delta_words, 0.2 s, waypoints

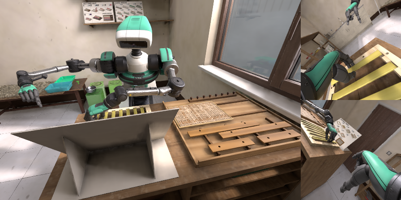R -633 364 638, 33 88 -35, 60 -48 -64, 72, tips 15 -12 123, 15 105 124, 6 44 74, -10 40 66, -21 39 60. L -311 437 557, -29 95 -7, 94 30 16, 15, tips 15 -32 124, 24 -62 125, 6 -62 125, -10 -43 56, -22 -42 51. Base. Camera 476, -2 49 87, 100 4 0

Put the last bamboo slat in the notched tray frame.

R right 0 close 1t500500500i500500501m500500500r500500500l501500500 L down 3 away 2 close 15t502484495i499509497m500507497r500500500l501501501 B500500500
